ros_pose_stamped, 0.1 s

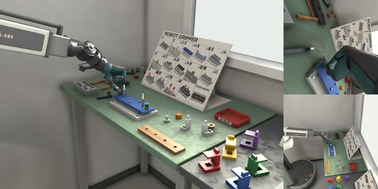R 647 -197 58, -5 -49 -87, 100 -8 -1, 0, tips 13 37 121, 17 59 121, 7 32 74, -9 28 68, -17 30 58. Base. Camera -281 -968 529, 76 53 -38, 58 -82 0
pose: {position: {x: 0.6468, y: -0.1967, z: 0.0585}, orientation: {x: 0.709, y: 0.658, z: -0.188, w: 0.168}}
gripper: {position: 0.0000}
thumb: {thumb_x: 0.0127, thumb_y: 0.0366, thumb_z: 0.1207}
index: {index_x: 0.0166, index_y: 0.0586, index_z: 0.1214}
middle: {middle_x: 0.0067, middle_y: 0.0316, middle_z: 0.0739}
ring: {ring_x: -0.0085, ring_y: 0.0284, ring_z: 0.0677}
little: {little_x: -0.0168, little_y: 0.0303, little_z: 0.0581}
base: {forward: 0.0000, left: 0.0000, turn_left: 0.000}

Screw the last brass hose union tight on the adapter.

pose: {position: {x: 0.6485, y: -0.1953, z: 0.0591}, orientation: {x: 0.827, y: 0.499, z: -0.222, w: 0.131}}
thumb: {thumb_x: 0.0188, thumb_y: 0.0546, thumb_z: 0.1126}
index: {index_x: 0.0192, index_y: 0.0424, index_z: 0.1157}
middle: {middle_x: 0.0067, middle_y: 0.0316, middle_z: 0.0724}
ring: {ring_x: -0.0086, ring_y: 0.0287, ring_z: 0.0647}
little: {little_x: -0.0167, little_y: 0.0312, little_z: 0.0570}
base: {forward: 0.0000, left: 0.0002, turn_left: 0.000}
